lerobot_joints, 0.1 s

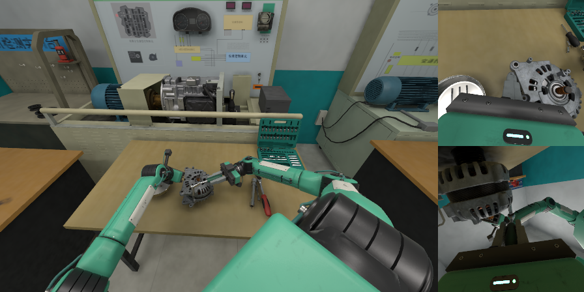R joints 6 58 -24 82 -24 71 72, 515 -369 147, 25 97 0, -97 25 2, 21. L joints 51 -17 -56 47 -132 48 -21, 672 -305 108, 28 -65 -70, -92 -39 0, 0. Torso joints 681. Camera 118 -61 735, 59 -52 -62, -67 -75 0
{"right_j1.pos": 6.4, "right_j2.pos": 58.0, "right_j3.pos": -24.0, "right_j4.pos": 81.9, "right_j5.pos": -24.4, "right_j6.pos": 70.6, "right_j7.pos": 71.7, "right_grip.pos": 19, "left_j1.pos": 51.5, "left_j2.pos": -17.3, "left_j3.pos": -55.9, "left_j4.pos": 46.8, "left_j5.pos": -132.2, "left_j6.pos": 48.1, "left_j7.pos": -21.0, "left_grip.pos": 0, "t1.pos": 680.9}

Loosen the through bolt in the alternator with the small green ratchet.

{"right_j1.pos": 14.8, "right_j2.pos": 55.2, "right_j3.pos": -28.4, "right_j4.pos": 74.8, "right_j5.pos": -28.3, "right_j6.pos": 80.3, "right_j7.pos": 73.4, "right_grip.pos": 0, "left_j1.pos": 51.7, "left_j2.pos": -17.8, "left_j3.pos": -55.8, "left_j4.pos": 45.8, "left_j5.pos": -131.7, "left_j6.pos": 47.7, "left_j7.pos": -21.6, "left_grip.pos": 0, "t1.pos": 680.8}
